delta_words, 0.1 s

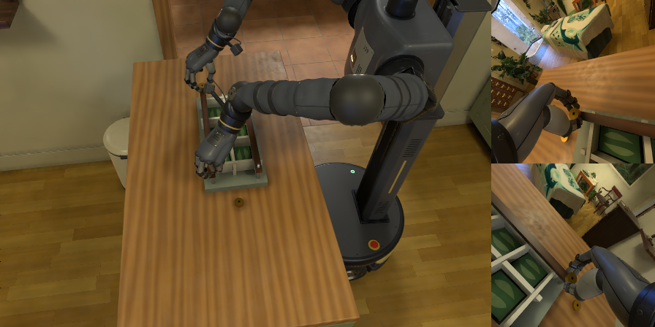R -137 839 961, 0 100 1, -92 0 -39, 18, tips 16 29 125, 24 60 125, 7 63 126, -10 42 56, -22 42 51. L -91 840 637, -1 100 2, 70 -1 72, 17, tips 17 -31 124, 25 -62 125, 6 -65 125, -10 -43 56, -22 -42 51. Base. Camera 930, 0 79 61, 100 0 0

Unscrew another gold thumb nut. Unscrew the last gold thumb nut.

R left 3 away 3 ccw 19 close 15t497514496i499496499m500495498r500500500l501500500 L right 1 near 4 tipnear 1 ccw 21 tipright 1 close 15t497490497i499506498m499507497r500501500l500500500 B500500500
